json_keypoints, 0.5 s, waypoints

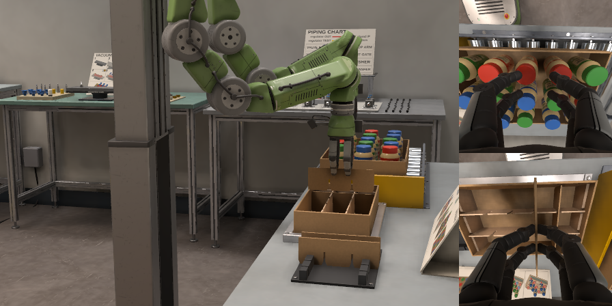R 432 -37 77, 0 0 -100, 10 99 0, 0, tips 19 -5 146, 18 8 146, -18 7 146, -18 -5 146. L 442 360 136, 0 0 -100, 11 99 0, 44, tips 18 30 147, 18 -30 147, -18 -30 147, -18 30 147. Base. Camera 454 -1881 474, -17 97 -19, 99 17 -1
{"right": {"points": [431.8, -37.0, 197.5, 430.6, -47.0, 77.5, 432.7, -27.2, 77.5], "thumb": [18.5, -4.8, 146.0], "index": [18.4, 7.6, 146.1], "middle": [-18.4, 7.5, 145.6], "ring": [-18.4, -5.1, 145.6]}, "left": {"points": [441.3, 360.2, 255.8, 444.9, 391.6, 135.7, 438.2, 328.3, 135.8], "thumb": [18.4, 29.8, 146.9], "index": [18.4, -29.8, 146.5], "middle": [-18.4, -29.8, 146.5], "ring": [-18.4, 29.8, 146.5]}, "base": [0.0, 0.0, 0.000]}

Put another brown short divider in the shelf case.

{"right": {"points": [428.2, -43.6, 173.3, 429.8, -50.4, 53.0, 431.6, -30.5, 53.6], "thumb": [18.5, 18.0, 131.9], "index": [18.4, -25.7, 124.8], "middle": [-18.4, -24.3, 125.2], "ring": [-18.4, 25.8, 124.7]}, "left": {"points": [441.6, 360.3, 255.6, 445.1, 391.8, 135.6, 438.4, 328.5, 135.6], "thumb": [18.4, 30.3, 146.3], "index": [18.4, -30.1, 146.6], "middle": [-18.4, -30.1, 146.6], "ring": [-18.4, 30.1, 146.6]}}
